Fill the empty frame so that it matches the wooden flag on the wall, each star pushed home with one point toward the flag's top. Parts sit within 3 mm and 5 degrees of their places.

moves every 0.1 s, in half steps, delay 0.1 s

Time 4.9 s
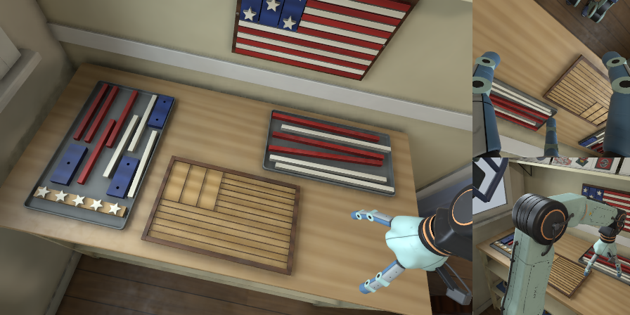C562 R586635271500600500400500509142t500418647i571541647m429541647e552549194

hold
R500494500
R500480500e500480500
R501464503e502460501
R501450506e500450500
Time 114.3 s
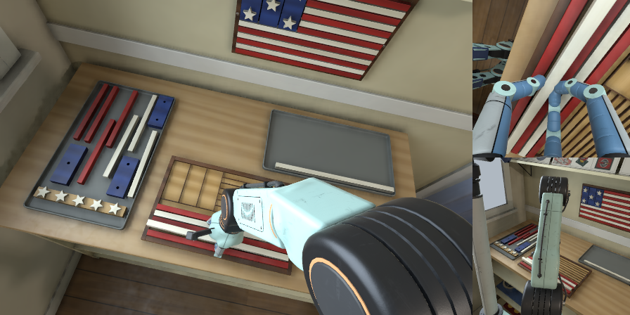C562 R507690287487599494521509597010t500483647i506509642m494509643e533551253

Ri493490494m508489493
Rt500516493i493491495
R500500500499500502500i494491495m507490494
Rt500515492
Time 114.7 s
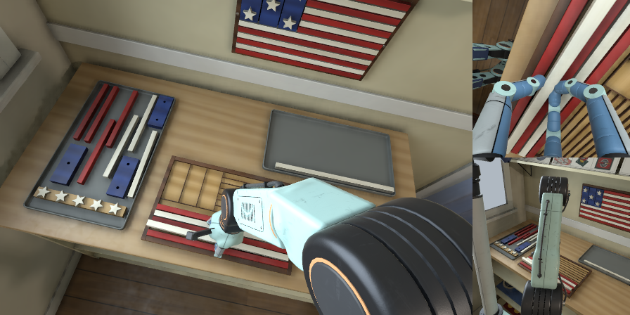C562 R507690287487599494521509597010t500483647i506509642m494509643e533551253

R501502498501500503500t500514493i495492496m506491495
R499504497i496492497m505491496
R501504498499500502500t500513494m504492496
R500502500
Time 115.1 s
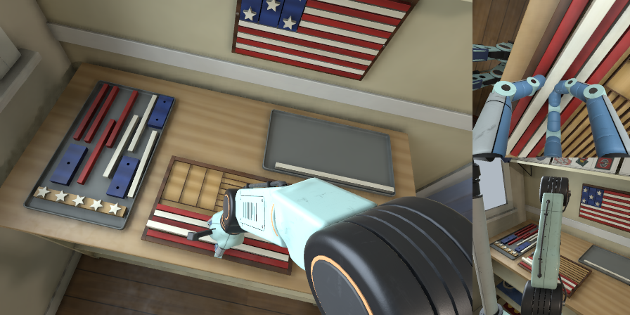C562 R507690286486599494521509597010t500483647i507509643m494509643e533552254

hold
hold
hold
R502502501502500501500
hold
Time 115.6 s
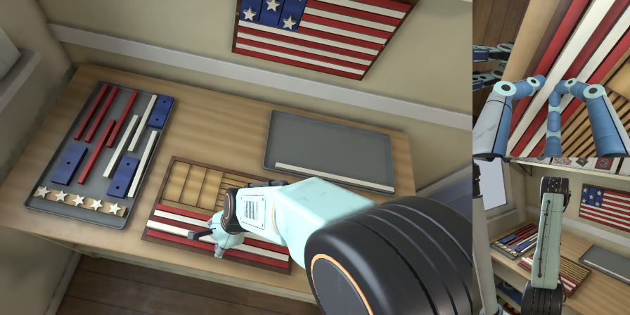C562 R507690286485599493521510597011t500483647i507509643m494509643e534552254

R503502499
hold
hold
hold
R500502500502498501500
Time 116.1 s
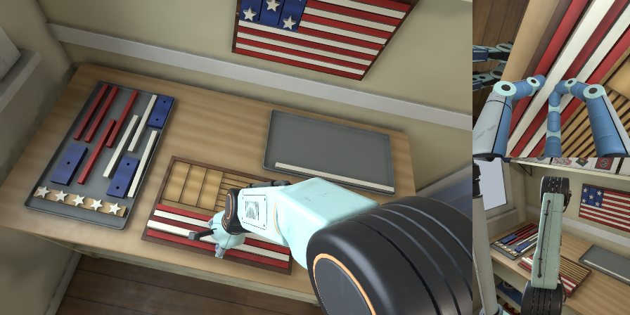C562 R507690286485599493521510597011t500483647i507509643m494509643e534552254

hold
R500502500502500501500
hold
hold
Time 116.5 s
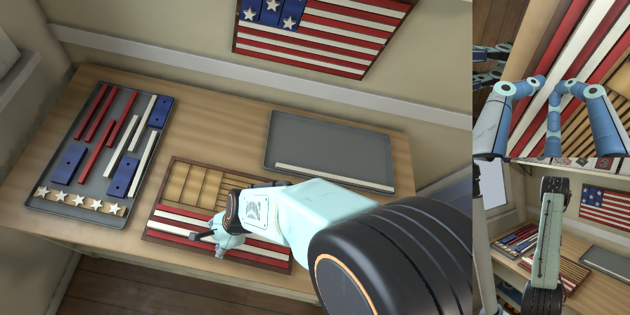C562 R507690286484599494520509598011t500483647i507509643m494509643e534551254

R501502498
R501500498
R503500499
R503500499
R503500499
hold
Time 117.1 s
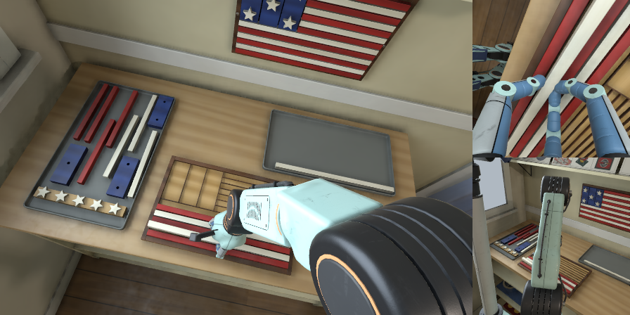C562 R508690286484599494520509598011t500483647i507509643m494509643e534551253

hold
Rt500509496i497495497m503494497
Rt500503499i499498499m501498499
Rt500499500i501500500m499501500
Rt500497500i503501500m497501500
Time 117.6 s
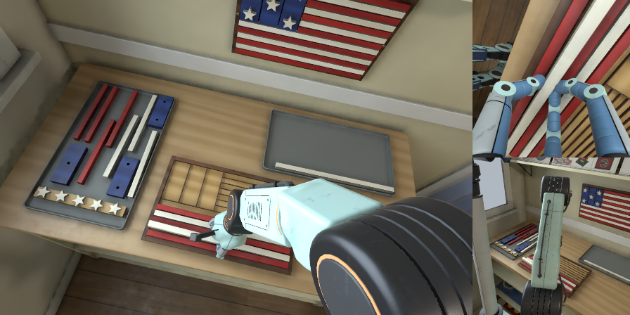C562 R508690286484599494520509598012t500482647i507510643m493510643e534551253

Rt500495499i505502500m496502500
Rt500494499i510503502m490502502
Ri510502503m489502503
Rt500499500
